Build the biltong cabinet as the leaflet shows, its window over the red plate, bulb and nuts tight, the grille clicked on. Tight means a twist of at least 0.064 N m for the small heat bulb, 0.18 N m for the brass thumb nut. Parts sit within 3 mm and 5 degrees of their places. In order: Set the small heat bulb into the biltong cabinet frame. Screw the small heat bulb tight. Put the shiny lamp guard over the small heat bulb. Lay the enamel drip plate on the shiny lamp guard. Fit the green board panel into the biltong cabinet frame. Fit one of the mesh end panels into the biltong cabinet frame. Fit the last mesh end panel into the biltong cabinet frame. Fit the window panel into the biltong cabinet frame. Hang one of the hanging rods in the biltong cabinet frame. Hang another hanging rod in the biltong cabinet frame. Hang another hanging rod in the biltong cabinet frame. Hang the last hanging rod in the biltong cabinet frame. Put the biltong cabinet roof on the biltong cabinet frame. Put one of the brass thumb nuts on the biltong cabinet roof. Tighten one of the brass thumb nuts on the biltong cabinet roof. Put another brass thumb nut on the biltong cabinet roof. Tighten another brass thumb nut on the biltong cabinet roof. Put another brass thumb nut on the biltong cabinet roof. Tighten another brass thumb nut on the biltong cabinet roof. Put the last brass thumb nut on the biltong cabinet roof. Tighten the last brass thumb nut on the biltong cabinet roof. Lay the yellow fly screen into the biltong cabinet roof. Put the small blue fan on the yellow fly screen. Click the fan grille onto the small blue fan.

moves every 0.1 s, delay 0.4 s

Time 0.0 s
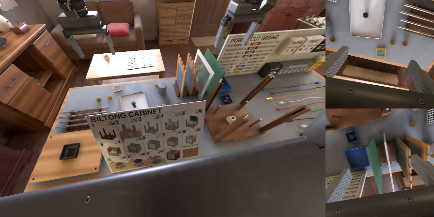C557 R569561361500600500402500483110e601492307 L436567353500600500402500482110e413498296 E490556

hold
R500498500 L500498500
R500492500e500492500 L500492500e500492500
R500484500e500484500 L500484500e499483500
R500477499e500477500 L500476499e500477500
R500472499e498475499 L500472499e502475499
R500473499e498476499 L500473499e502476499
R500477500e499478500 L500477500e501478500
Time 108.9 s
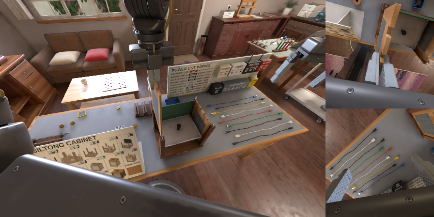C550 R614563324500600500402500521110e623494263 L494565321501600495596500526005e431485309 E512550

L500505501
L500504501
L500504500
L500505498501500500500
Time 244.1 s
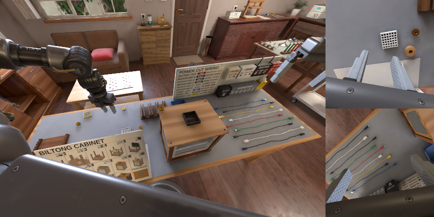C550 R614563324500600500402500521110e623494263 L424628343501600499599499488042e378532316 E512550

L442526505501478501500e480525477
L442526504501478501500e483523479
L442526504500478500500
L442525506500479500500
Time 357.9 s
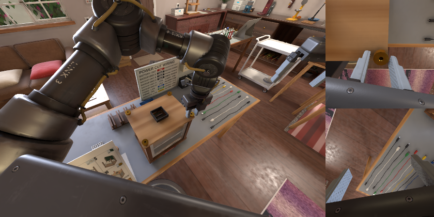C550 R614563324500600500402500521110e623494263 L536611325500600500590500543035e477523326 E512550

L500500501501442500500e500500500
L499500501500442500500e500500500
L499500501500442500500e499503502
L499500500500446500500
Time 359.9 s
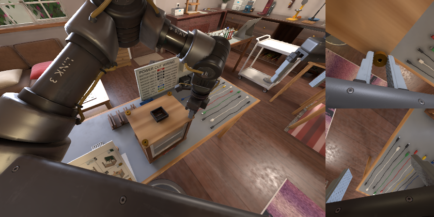C550 R614563324500600500402500521110e623494263 L536611326500600500566500576024e479516322 E512550

L498499498500558500500e501493494
L498499498499557500500
L498499498499558500500e499499500
L497499499500558500500e498501502
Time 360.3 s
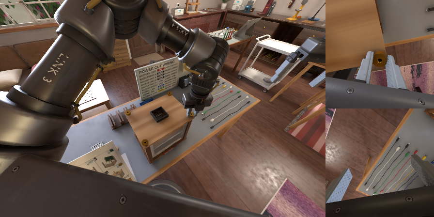C550 R614563324500600500402500521110e623494263 L536611325500600500600500501024e480511318 E512550

L497499499500557500500e499500501
L498499499500558500500e499500501
L498499499500558500500e500500500
L498499500500558500500e500500500
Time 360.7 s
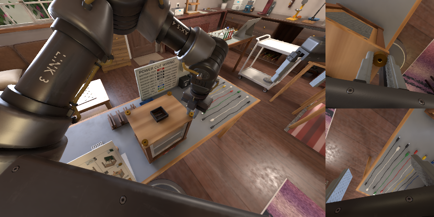C550 R614563324500600500402500521110e622494263 L536611326500600500568500427024e481509316 E512550

L498499500500558500500e500501501
L498499500500557500500e500500500
L499498500500557500500e500500500
L499498500500557501500e501500499
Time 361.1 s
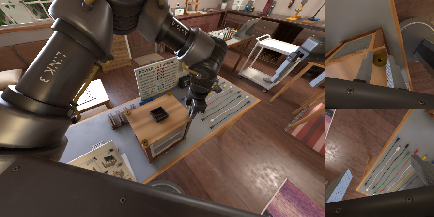C550 R614563324500600500402500521110e622494263 L536611326500600500491500400024e480509317 E512550

L499498499500557500500e501500500
L500499499500551500514
L499499499500512501511
L499499499500469500500
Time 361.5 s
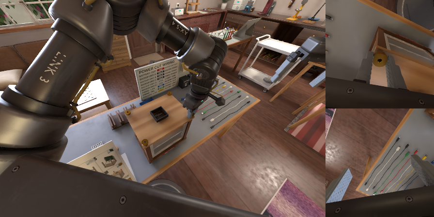C550 R614563324500600500402500521110e622494263 L536611326500600500420500440024e480509317 E512550

L499499499500446500500
L499500500500442500500
L499500500500443500500
L499500500500442500500
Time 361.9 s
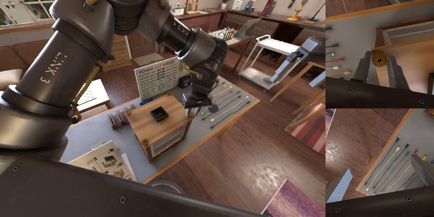C550 R614563324500600500402500521110e623494263 L536611326499600500403499476035e481509317 E512550

L499500499500442500500
L500500499500442501500
L500500499500442501500
L500501499500442500500
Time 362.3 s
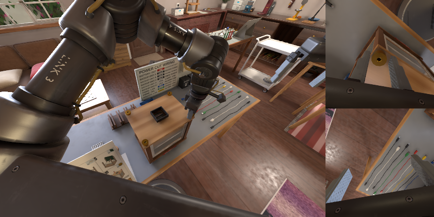C550 R614563324500600500402500521110e623494263 L536611326500600500452500412035e479514321 E512550

L499501499501442500500
L500500499501442500500e500504502
L500499499500442500500e501499499
L501500499500442500500e501498498
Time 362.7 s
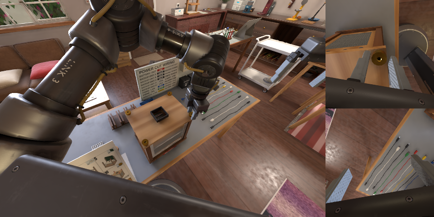C550 R614563324500600500402500521110e623494263 L536611325499600499533500406035e478520325 E512550

L501500499500442500500e501500499
L501500500500443500500e502499499
L500500500500442500500e502501500
L500500500500442501500e502499499
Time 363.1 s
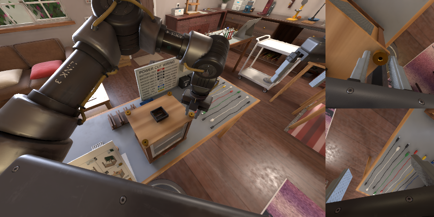C550 R614563324500600500402500521110e623494263 L536611325500600500593500462035e477522326 E512550

L501499500500442500500e502500499
L501499500500442500500e501499499
L501500500500442500500e500501500
L500500501500446500500e501501500
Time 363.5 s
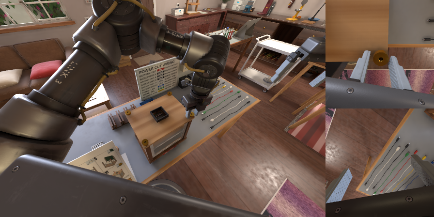C550 R614563324500600500402500521110e623494263 L536611325500600500590500543035e477522326 E512550

L500500501500465500500
L500500501500486500500
hold
L500500499500500500500
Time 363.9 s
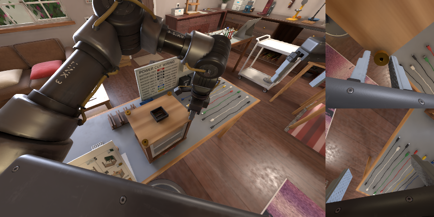C550 R614563324500600500402500521110e623494263 L536611325500600500529500596035e478522326 E512550

hold
hold
L499500500500523500478
L499500500500547500500e501487494
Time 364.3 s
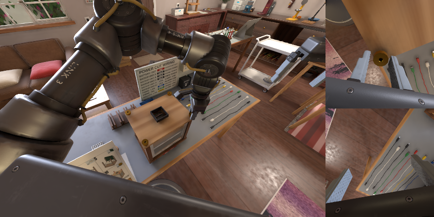C550 R614563324500600500402500521110e623494263 L536611325500600500508500600035e478523326 E512550

L499499499500557500500
L499499497500558500500
L499500498500558500500
L498500498499558500500e503486491
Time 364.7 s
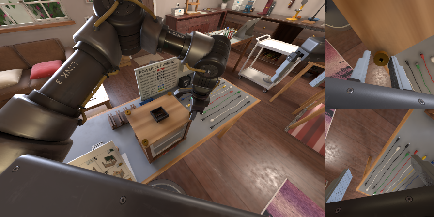C550 R614563324500600500402500521110e623494263 L536611325500600500529500596029e478522326 E512550

L499500498499557500500
L499499498500558500500
L498499498500557500500
L498499498500557500500e505486488
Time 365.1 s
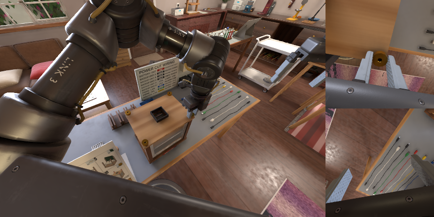C550 R614563324500600500402500521110e623494263 L536612325500600500591500542026e479517323 E512550

L498499498500559500500e503490492
L498499498500558500500
L498499499500558500500e499500500
L498499499500558501500e499501501
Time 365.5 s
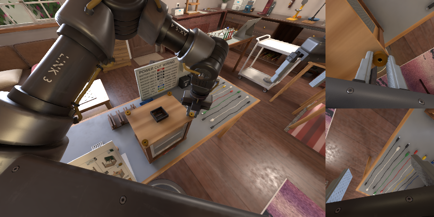C550 R614563324500600500402500521110e623494263 L536611325500600500592500462026e480511319 E512550

L498499499500557501500e499501501
L498499499500558500500e500500500
L498499499500558500500e500499499
L498499499500558500500e500500500
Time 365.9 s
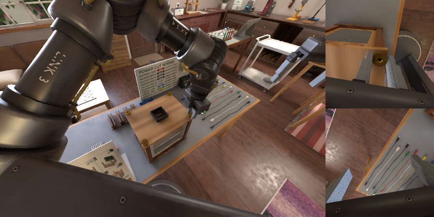C550 R614563324500600500402500521110e622494263 L536611326500600500533500405026e480508317 E512550

L499499499500558500500e501500500
L499499498500559500500e501500500
L499500498500558500500
L500500498500551500514
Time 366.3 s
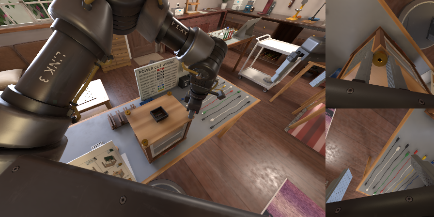C550 R614563324500600500402500521110e622494263 L536611326500600500452500412026e480509317 E512550

L499500498500512501509
L499500498500470500500
L499499500500447500500
L498500500500442500500
